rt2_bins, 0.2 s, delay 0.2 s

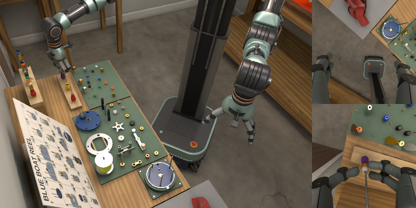R 464 -569 70, 0 0 -100, 32 95 0, 16, tips 0 -17 129, 12 16 130, -12 16 130. L 657 237 311, 0 0 -100, 0 -100 0, 126, tips 0 75 145, 12 -74 147, -12 -74 147. Base. Camera 1242 185 1007, -63 -21 -75, -39 92 7

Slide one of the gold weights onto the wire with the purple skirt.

0 115 134 135 128 128 124 222 128 128 128 128 128 128 128 128 128 128 128 128 128 128 128 0 128 128 128 128 128 128 128 128 128 128 128 128
